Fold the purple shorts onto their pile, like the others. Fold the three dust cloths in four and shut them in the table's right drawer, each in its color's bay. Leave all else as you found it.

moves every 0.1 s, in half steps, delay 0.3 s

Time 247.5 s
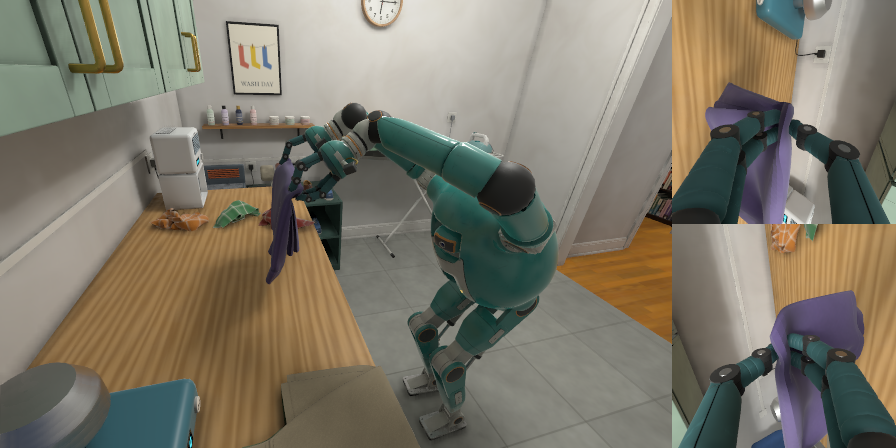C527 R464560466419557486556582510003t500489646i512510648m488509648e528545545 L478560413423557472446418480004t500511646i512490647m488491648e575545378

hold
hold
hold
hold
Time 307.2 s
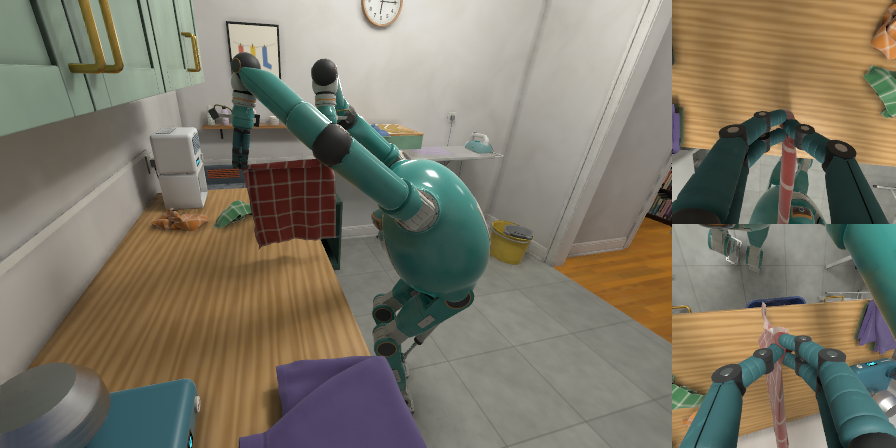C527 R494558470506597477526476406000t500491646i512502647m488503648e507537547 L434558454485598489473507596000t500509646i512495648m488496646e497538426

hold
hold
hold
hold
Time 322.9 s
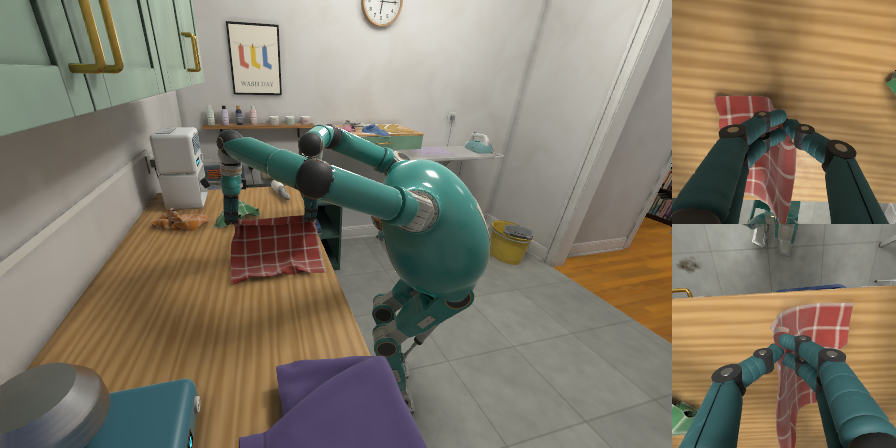C527 R479608477497600496525497403000t500491646i512502647m488502648e494556552 L421605462489599498474499597000t500509646i512495648m488496646e488557421

R509464473490498500500 L510464471499500504500
R510460469488498500500 L508460467499500504500
R511456465488500500500 L509456463497500506500
R511452461486500499500 L512452458497500506500
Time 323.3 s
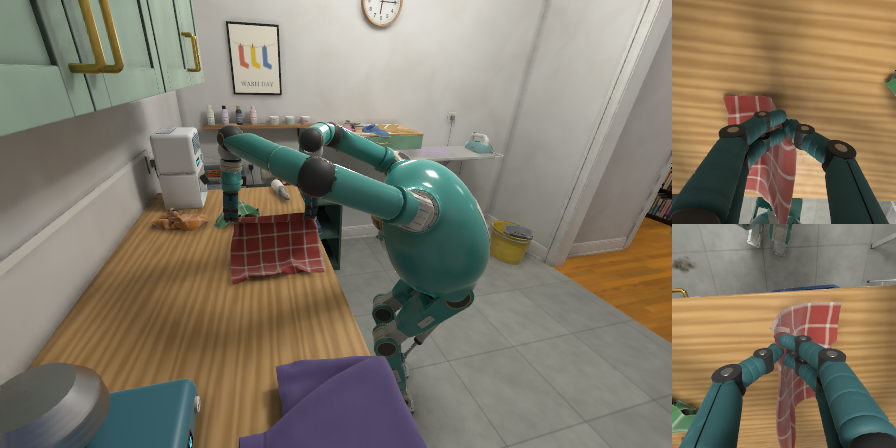C527 R480603474498600492526493404000t500491646i512502647m488502647e495554551 L422600458488599497474500597000t500509646i512495648m488496646e490555419

R513450456484498499500 L515450454497500506500
R513452452484498499500 L516450450497500506500
R516452450484498499500 L514450448497500506500e529482477
R516452448482498499500 L514452446497500504500e528482481
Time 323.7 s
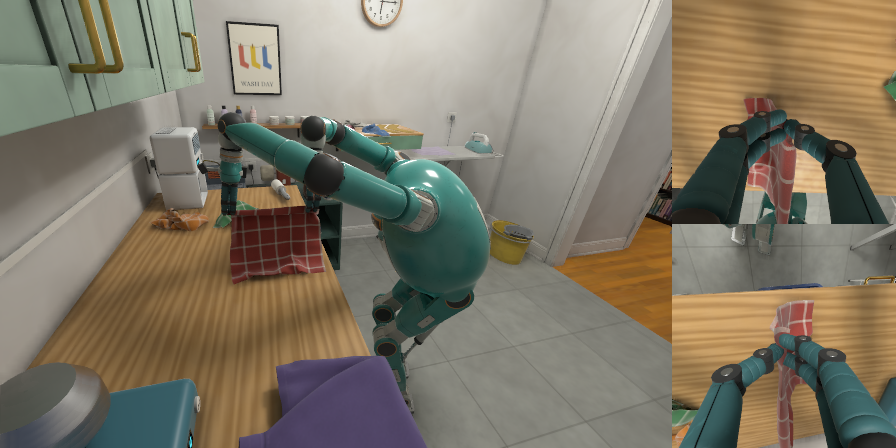C527 R483594466498598483526484405000t500491646i512502647m488502647e497551548 L424591450484599496474500597000t500509646i512495648m488496646e494552414

R514454448480498498500 L514452446495500503500
R514458448480498498500e517488475 L514454446493498503500
R512460445480498498500 L514458446493498503500
R514464448482498501500 L514462448
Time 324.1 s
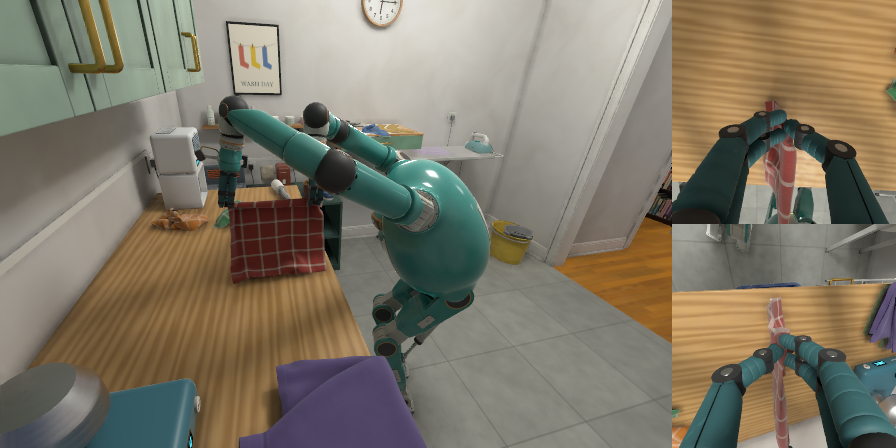C527 R486583455500595470527472408000t500491646i512502647m488502647e501549542 L427580439480598494475501597000t500509646i512495648m488496646e500549409

R513468452482500499500 L513464452496500501500
R512472458484500499500 L511470455495498503500
R511476463486498499500 L509474461496498501500
R508480467488498500500 L511476465496500501500
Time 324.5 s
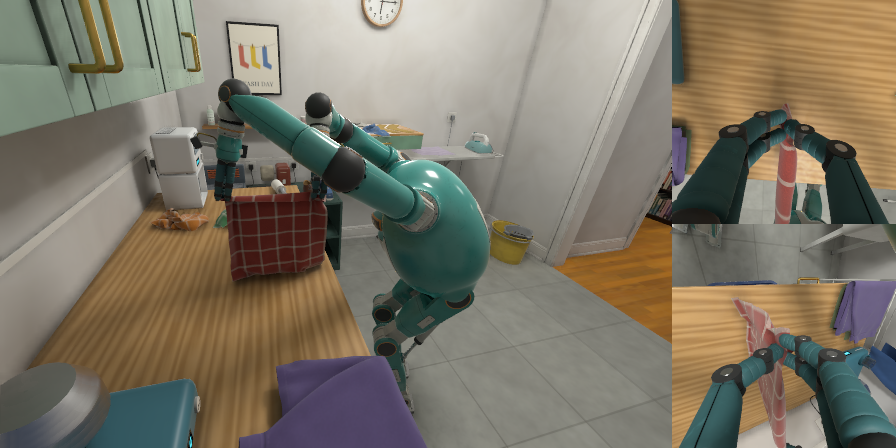C527 R489574443501590457529459414000t500491646i512502647m488502647e504548536 L430570427478597490474504596000t500509646i512495648m488496646e504547406

R507488475490498500500 L507484475
R501502494498500502500 L501500494502500500500
R495516515504502501500 L495516517506500499500
R490520529506502501500 L490522529508502500500
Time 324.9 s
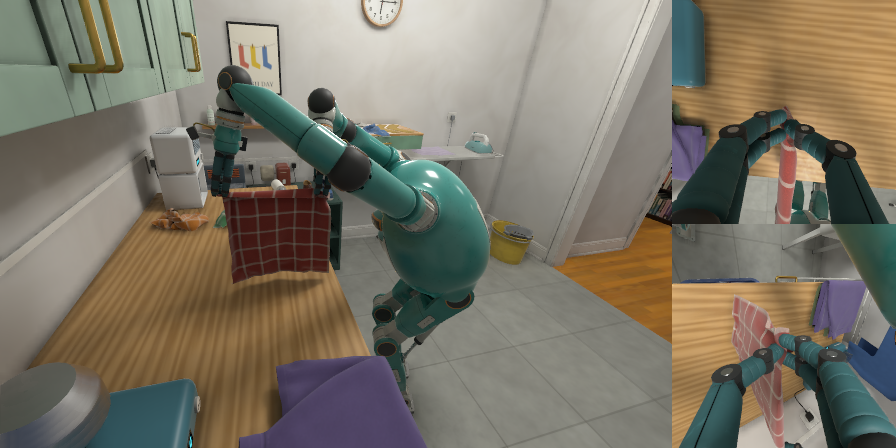C527 R491568434502585448529449419000t500491646i512502647m488502647e507548531 L433564418477596487473507596000t500509646i512495648m488496646e507546404

R492520533508500501500 L489520535508502500500
R491516537510500502500e491492525 L491516539506502499500
R490512541512502500500 L490512543
R489510545512502500500 L487512546501500496500
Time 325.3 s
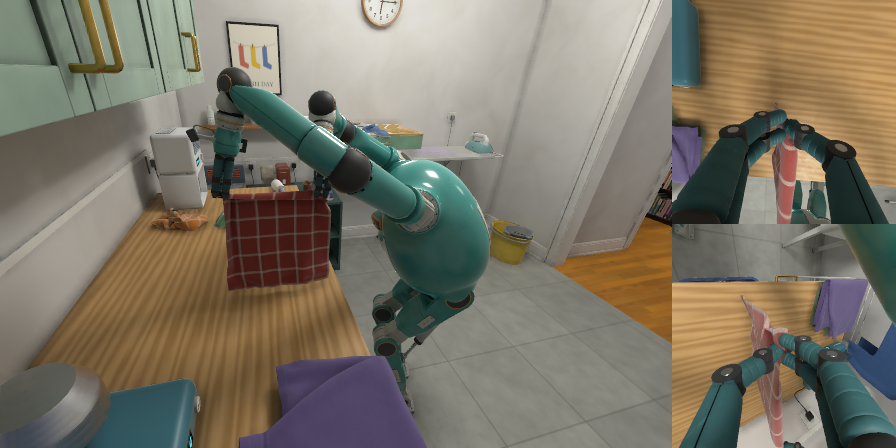C527 R491571436501586448529450418000t500491646i512502647m488502647e505548534 L432566420477597491474503596000t500509646i512495648m488496646e506547403

R487512548512502500500 L484512550501500494500
R484512552514502501500 L484514552
R484514552516502499500 L486516552e485494526
R487518548516500499500 L488518551
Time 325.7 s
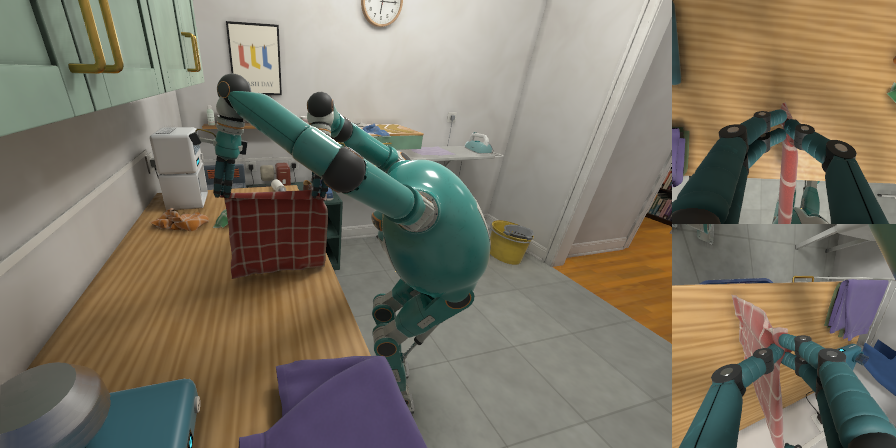C527 R489574445500590456529457414000t500491646i512502647m488502647e503547539 L430569429478597493475501597000t500509646i512495648m488496646e503547407

R487522546515500499500 L486522550
R487528544514502501500 L487532546500500498500
R488536542516502503500 L487538544503500496500
R491540539516502503500e494500521 L488542541503500496500
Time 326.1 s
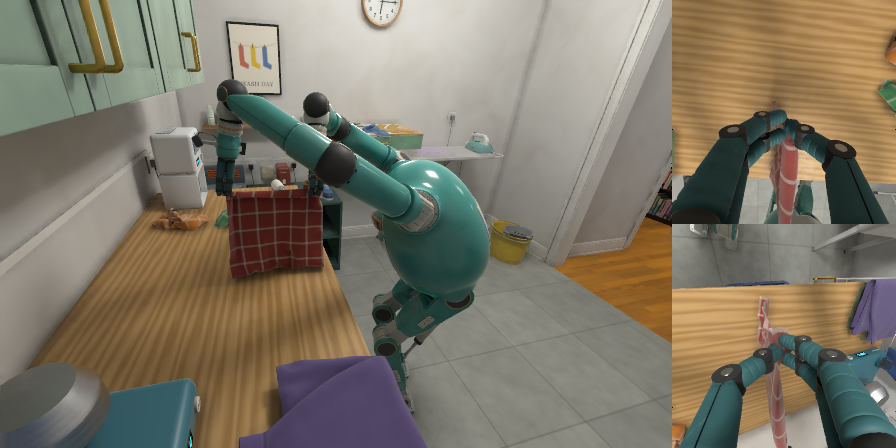C527 R485577456500594466528467410000t500491646i512502647m488502647e501547545 L427573440480598494475501597000t500509646i512495648m488496646e499546413

R491544537514502503500 L489546539501500496500
R491542537514500503500 L489546537501500496500
R491542537514500501500 L489544537503500496500
R490540533512500500500 L492542533503500496500
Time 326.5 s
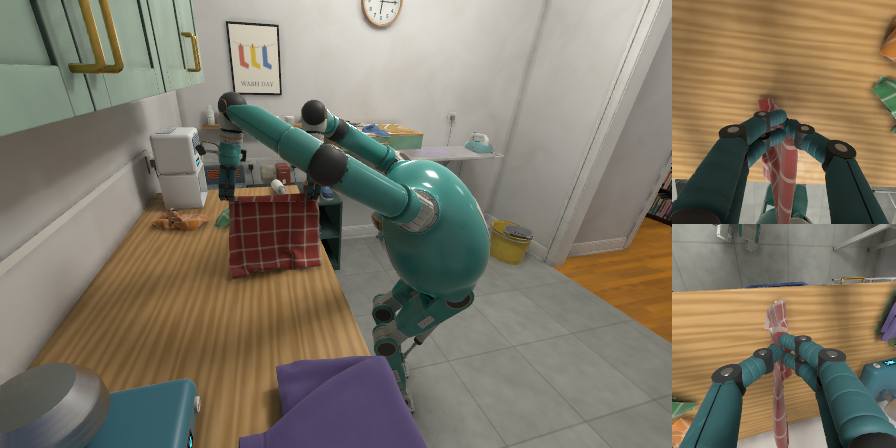C527 R483585466498597476527478406000t500491646i512502647m488502647e498548550 L424581450482598495475501597000t500509646i512495648m488496646e495548417

R490540531512500500500 L492540531501500496500
R492538529512502500500 L492540529501500496500
R493536527510502500500 L493538527
R493534525510500500500 L491536525501500496500
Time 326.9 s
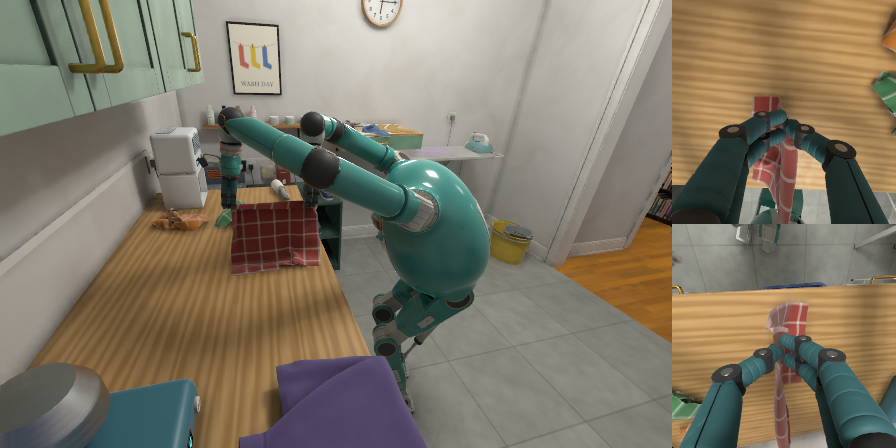C527 R481594474497599486527487404000t500491646i512502647m488502647e496551554 L422591458485599496475500597000t500509646i512495648m488496646e491551421

R496532524510500500500e498504512 L494532523501500496500
R494530521508500500500 L494530521
R495524517506500499500 L497526518502500498500
R498516510 L498516510
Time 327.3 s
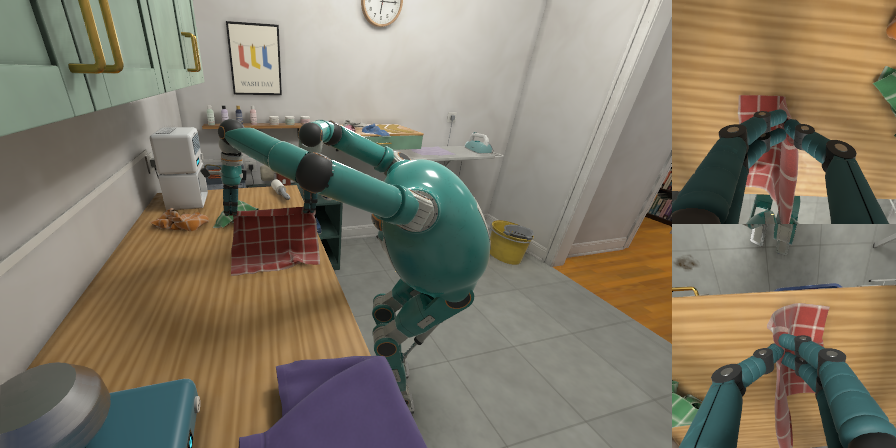C527 R479602480497600494526495404000t500491646i512502647m488502647e494554557 L420599465488599496475501597000t500509646i512495648m488496646e487555425

hold
L500500500
R500498500 L500500500
hold
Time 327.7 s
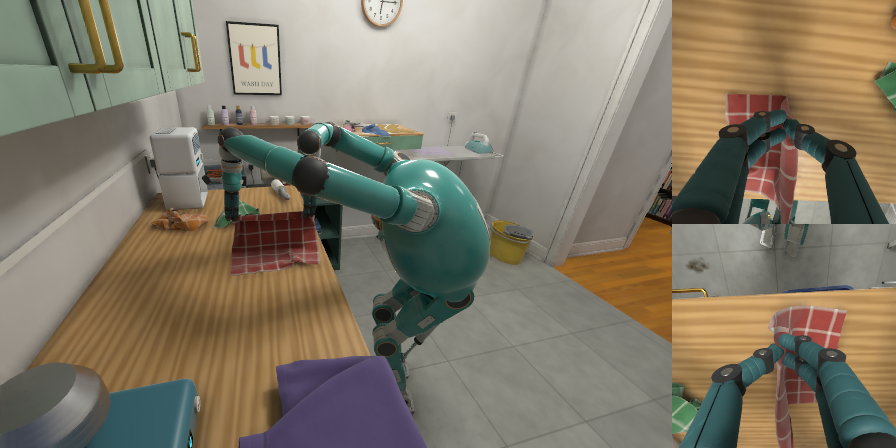C527 R478608484497600499526499403000t500491646i512502647m488502647e493555558 L419605468490599497475500597000t500509646i512495648m488496646e485557427

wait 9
R500500498 L500500498
R502502490 L502502490
R503504482502500498500 L503506482500500498500
R504508476 L506508477501500496500
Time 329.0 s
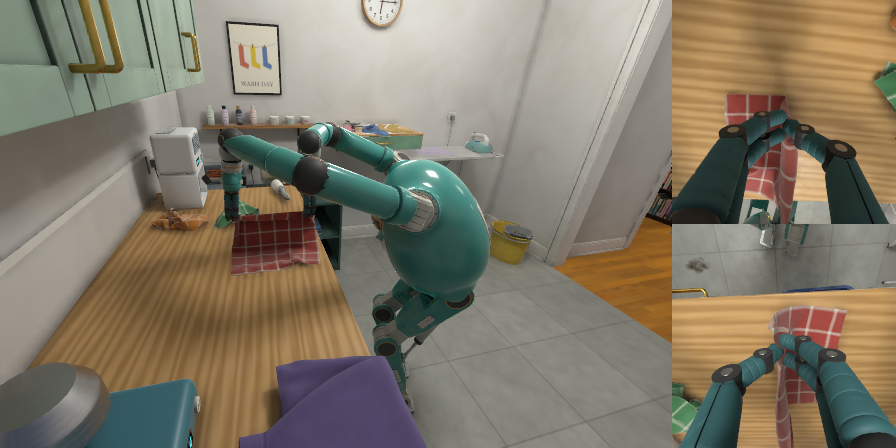C527 R478607484497600499526499403000t500491646i512502647m488502647e493555558 L419605468490599497475500597000t500509646i512495648m488496646e485557427

R505510472500502498500 L507512475
R506512471500502498500 L508514471500500498500e508498479
R506514469500500498500 L508516469501500496500
R508516469 L508518469
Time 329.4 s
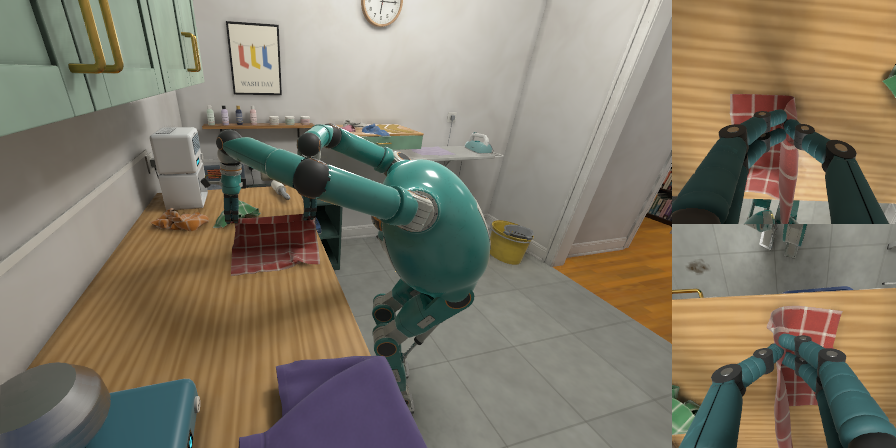C527 R479609480498600500526500403000t500491646i512502647m488502647e494556554 L420606464491600497475500597000t500509646i512495648m488496646e486558424

R508518469500500498500 L508522467
R506520467 L508526467
R506524467 L508528467t500482490
R508530469e506510467 L508532469
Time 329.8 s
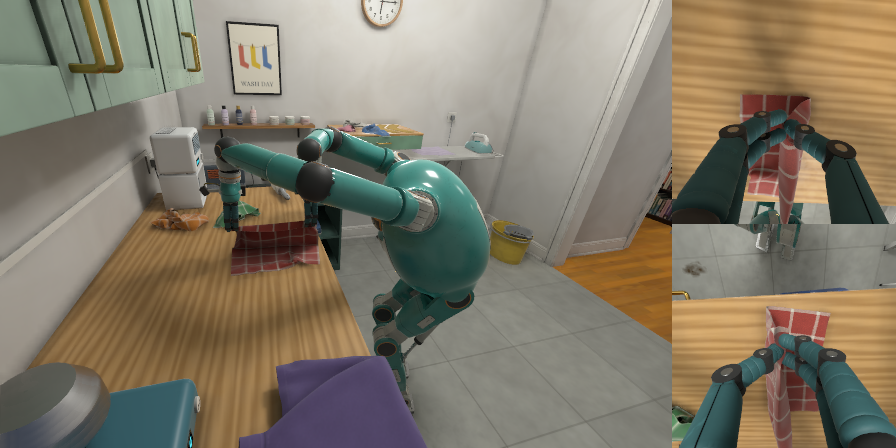C527 R480612473500600500525500403000t500491646i512502647m488502647e494558547 L422610458493600498475500597000t500509646i512495648m488496646e488559419

R508532469 L508534469
R508530469 L506536471500500498500
R507532473 L505534472
R507532473 L505534472500500498500
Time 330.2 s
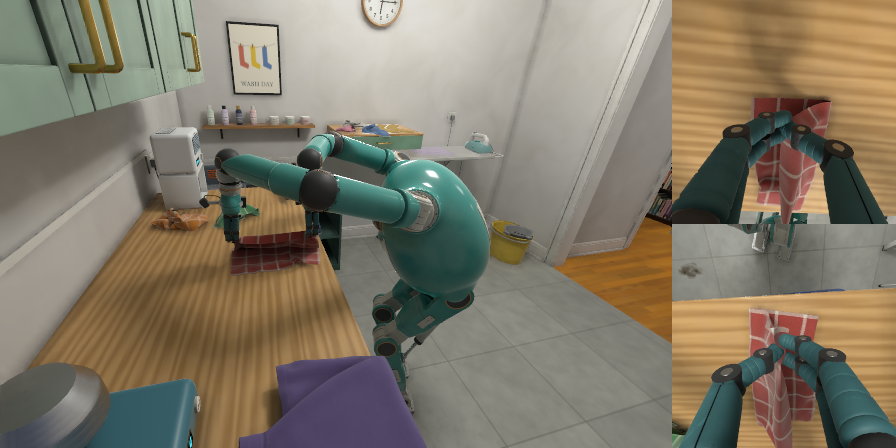C527 R482618466500600501525501403000t500491646i512502647m488502647e496561540 L424617450493600498475500597000t500504644i512500646m488496646e491561412

R507532473 L505532472501500496500
R504530478 L504534478
R503530486 L503532484500500498500
R501528494 L501530494501500496500
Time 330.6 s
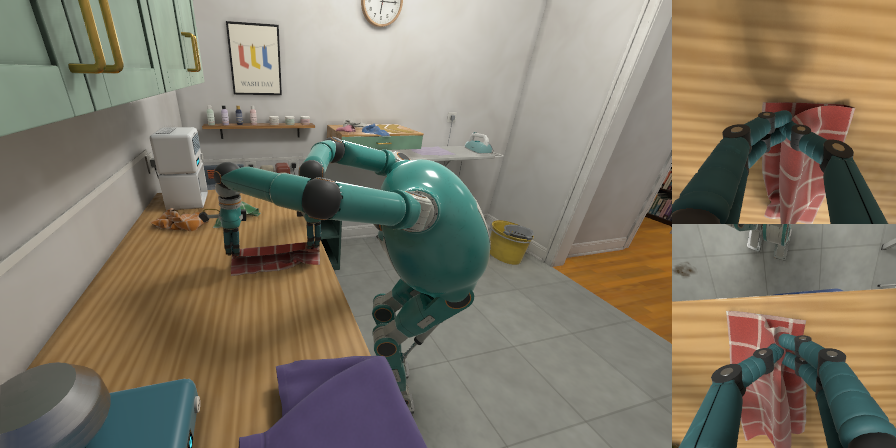C527 R483625460500600500525500403000t500491646i512502647m488502647e497565534 L425624444495600498475501597000t500504644i512500646m488496646e492564408

R500524502 L500526502501500494500
R498522510 L498522510501500494500
R495520513 L498518512
Re499494508 L496510509500500498500
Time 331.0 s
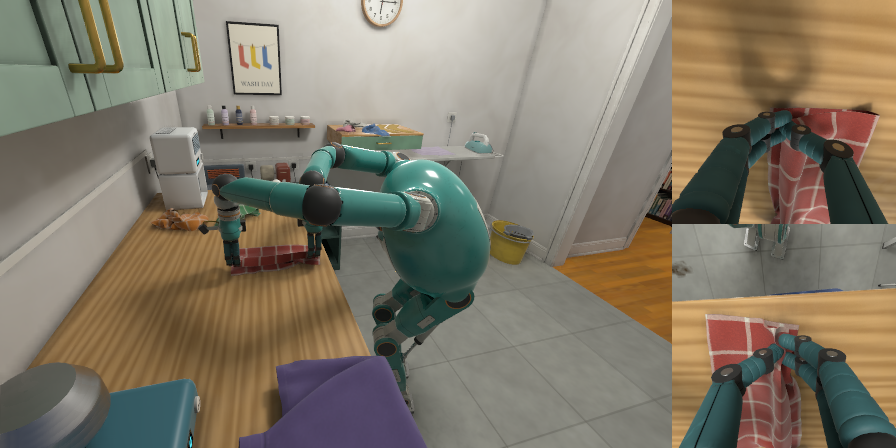C527 R484631457500600500525500403000t500491646i512502647m488502647e497569530 L426631442497600499475501597000t500504644i512500646m488496646e492567406

R500504502
hold
hold
hold
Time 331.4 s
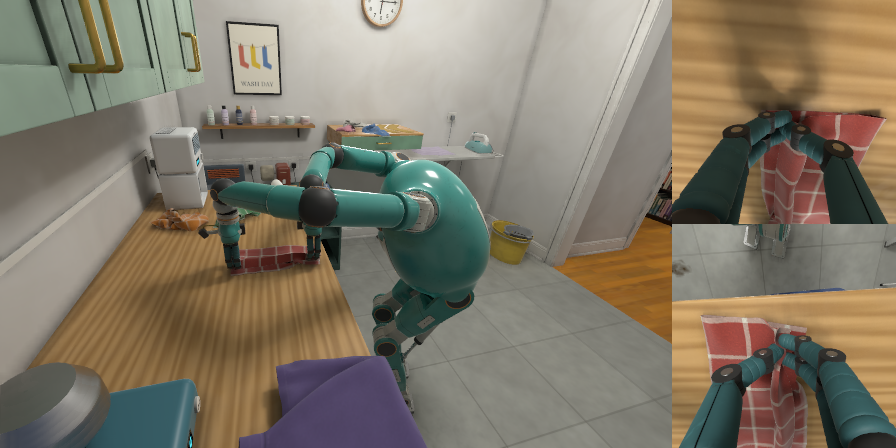C527 R483634459500600500525500403000t500491646i512502647m488502647e496570532 L425634444500600499475501597000t500504644i512500646m488496646e490569408

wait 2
Rm500483491
Rt500515492i500489494m500489494 Lt500490494i500507495m500508495
Rt500499497i500506498m500506498 Lt500506500i500491500m500493499
Rt500484499i500519499m500521499 Lt500520502i500479501m500480501
Rt500479501i500521500m500524500 Lt500524502i500475501m500477501
R502500500t500479501i500521500m500521500 Lt500520501i500480501
Rt500491500i500512500m500510500 Lt500509500
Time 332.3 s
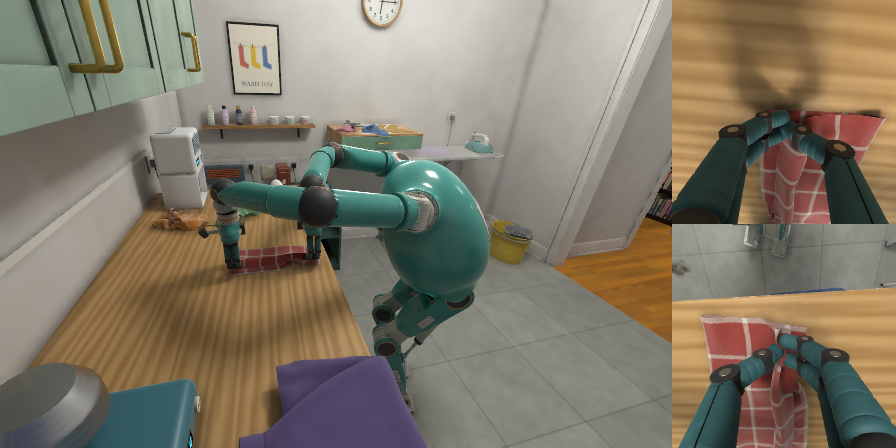C527 R483634459500600500525500403000t500491644i512505646m488505646e496570532 L425634443500600499475501597000t500506643i512496645m488493645e490569408

Rt500498500i500505500 Lm500497500
hold
hold
Rt500501500
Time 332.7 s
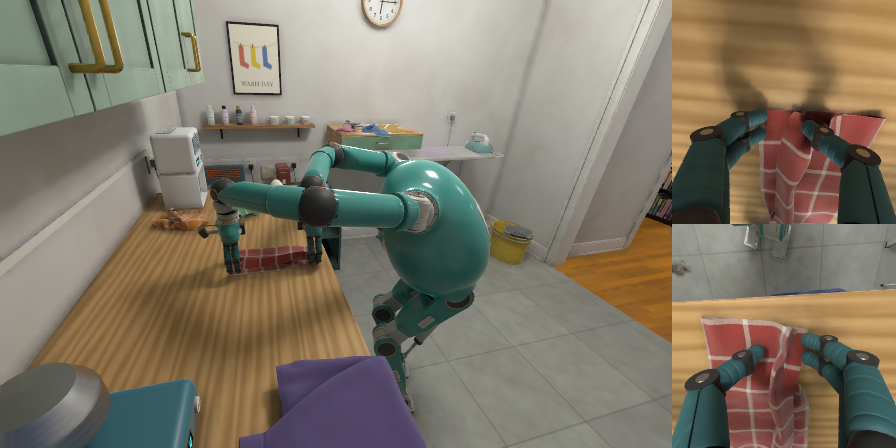C527 R484634459500600500525500403040t500470645i512528646m488528646e496570532 L425634443500600499475501597039t500529645i512473647m488472647e490569408

R498496500 L500496500
R498490500 L500490500
R500480500 L500480500e504484503
R500472500 L500474500
R500468502 L500466502
R502464502 L500464502
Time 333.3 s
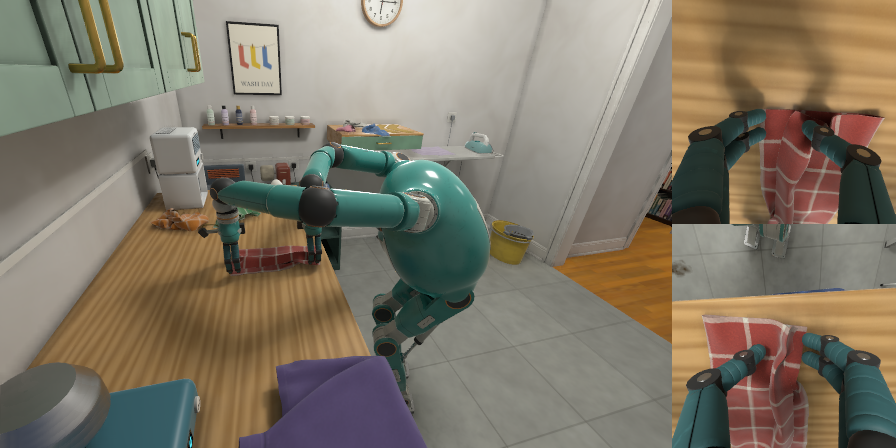C527 R483633459500600500525500403040t500471645i512528646m488528646e496570532 L425633443500600499475501597039t500529645i512472647m488472647e490569408

R502458502 L497460504
R501460504 L497460504
R501464506 L495462503
R501468506 L495466503
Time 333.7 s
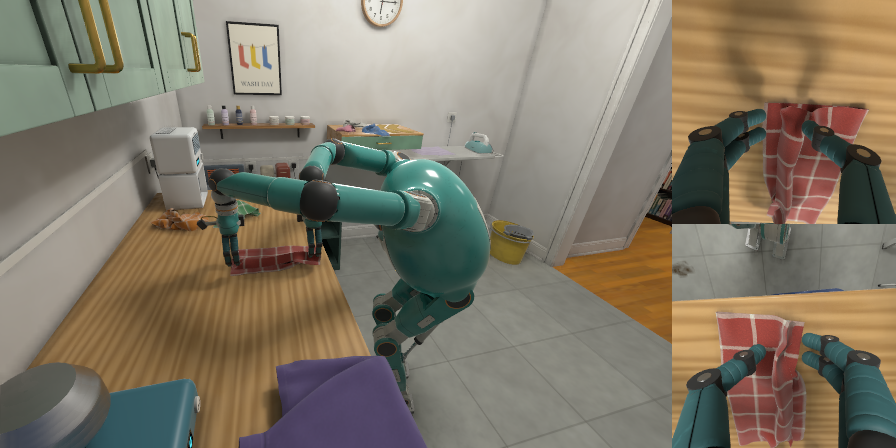C527 R483626459500600500525500403040t500471645i512528646m488528646e497566533 L425626444500600499475501597039t500529645i512472647m488472647e491566409

R501474504 L497474504
R500482502 L497482504
R500490502 L498490502
R500496502
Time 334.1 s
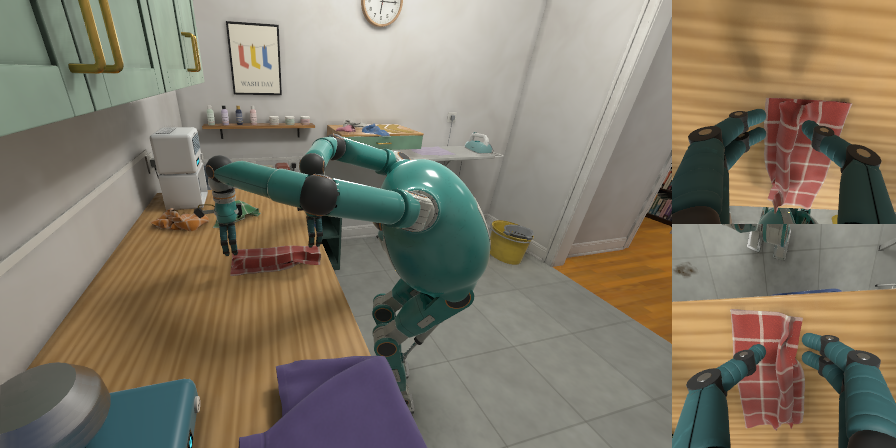C527 R484618460500600500525500403040t500471645i512528646m488528646e498562534 L424618444500600499475501597039t500529645i512472647m488472647e491563411

L500498500
hold
Rt500501500i500499500m500499500 Lt500499500i500502500m500502500
R500504502t500505500i500496500m500495500 L499506504t500496500i500505500m500505500
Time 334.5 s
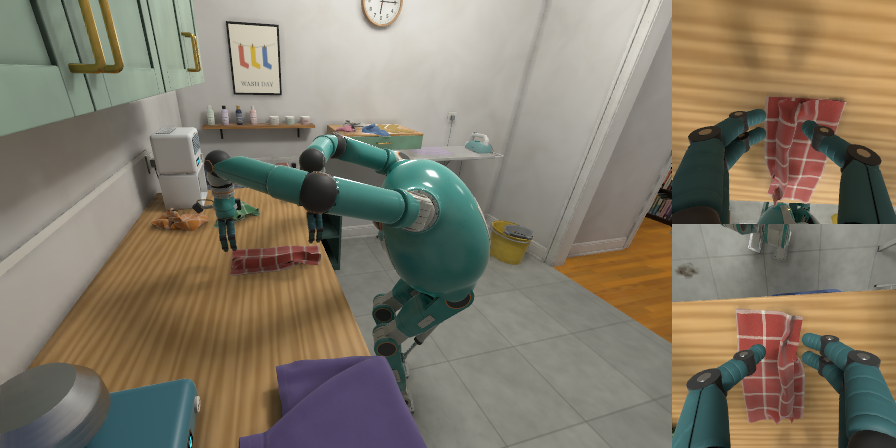C527 R484615461500600500525500403040t500471645i512528646m488528646e498561534 L424615445500600499475501597039t500529645i512472647m488472647e490562412

R499510504 L500510512
R499516508498500500500t500504500i500496500m500495500 L499516518t500496500i500505500m500505500
R498522510t500504500i500496500m500495500 L498518520498500500500t500496500i500505500m500505500
R498526510496500499500t500504500i500496500m500495500 L500522522496500499500t500496500i500505500m500505500
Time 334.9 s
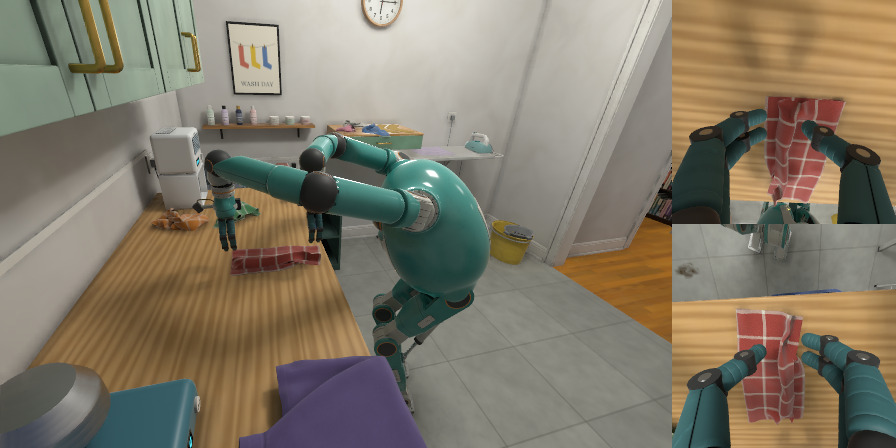C527 R484616461500600500525500403037t500473645i512526646m488526646e498561534 L424615445500600499475501597036t500527645i512474647m488474647e490562412

R498528510t500504500i500496500m500495500 L499526524t500496500i500505500m500505500
R499530508496500499500t500504500i500496500m500495500 L500530522498500500500t500496500i500505500m500505500
R501530506t500504500i500496500m500495500e491512515 L501532518496500499500t500496500i500505500m500505500
R501530506496500499500t500504500i500496500m500495500e492508511 L502532513t500496500i500505500m500505500
